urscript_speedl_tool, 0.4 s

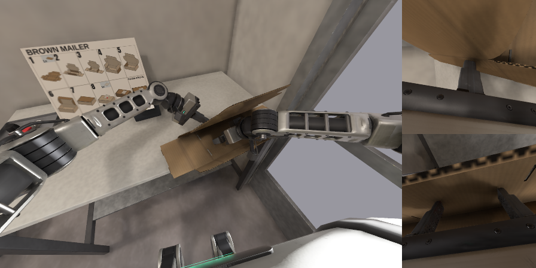R 104 409 358, -28 82 49, -87 0 -50, 100. L 19 360 397, 77 63 8, -63 78 -7, 0. Base. Head -12 48. Camera 1277, 0 74 67, 100 0 0

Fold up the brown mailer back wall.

speedl(in_tool([0.000, 0.000, 0.000, 0.00, 0.00, 0.00]), a=5) # right
rq_move(22) # right
speedl(in_tool([-0.033, 0.010, -0.035, 0.21, 0.00, 0.02]), a=5) # left
rq_move(255) # left
set_base([0.000, 0.000, 0.000])
set_head([0.00, 0.00])
